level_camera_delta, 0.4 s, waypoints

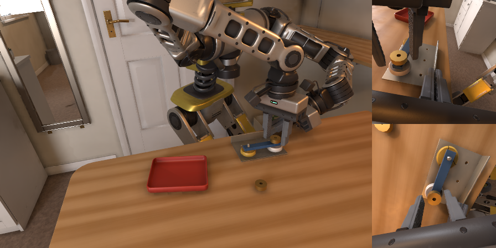R 198 364 521, 1 100 0, -66 0 75, 39. L 202 387 586, -88 45 -14, -15 0 99, 3. Base. Camera 1189, -5 51 86, 100 9 0

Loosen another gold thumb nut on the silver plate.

R500499500500500500495 L500500500501499499498 B500500500
